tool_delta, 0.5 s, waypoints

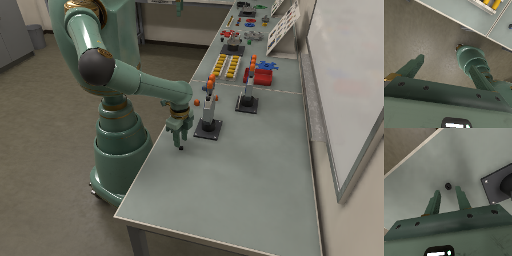R -42 666 779, 0 100 1, 55 -1 84, 36. L -66 407 1579, 0 100 0, -9 0 -100, 110. Base. Camera 711, 0 61 79, 100 0 0

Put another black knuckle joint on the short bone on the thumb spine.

R498503520500500456500 L500500500 B500500500
